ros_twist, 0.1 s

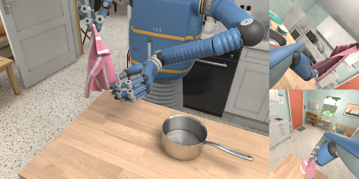R 759 -21 465, 34 6 -94, 18 -98 0, 0, tips 26 64 198, 36 85 201, 7 79 199, -22 81 194. L 733 37 206, 70 -70 -14, -71 -71 0, 28, tips 26 -48 198, 37 -101 200, 7 -102 199, -22 -103 193. Camera 1427 462 737, -74 -36 -57, -43 90 1

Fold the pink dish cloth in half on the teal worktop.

right_twist: {linear: {x: 0.000, y: 0.000, z: 0.000}, angular: {x: 0.00, y: 0.00, z: 0.00}}
right_gripper: {position: 0.000}
right_thumb: {thumb_x: 0.000, thumb_y: 0.000, thumb_z: 0.000}
right_index: {index_x: 0.000, index_y: 0.000, index_z: 0.000}
right_middle: {middle_x: 0.000, middle_y: 0.000, middle_z: 0.000}
right_ring: {ring_x: 0.000, ring_y: 0.000, ring_z: 0.000}
left_twist: {linear: {x: 0.000, y: 0.000, z: 0.000}, angular: {x: 0.00, y: 0.00, z: 0.00}}
left_gripper: {position: 0.025}
left_thumb: {thumb_x: 0.000, thumb_y: -0.032, thumb_z: 0.007}
left_index: {index_x: 0.000, index_y: 0.025, index_z: 0.000}
left_middle: {middle_x: 0.000, middle_y: 0.016, middle_z: 0.000}
left_ring: {ring_x: 0.000, ring_y: 0.032, ring_z: 0.000}
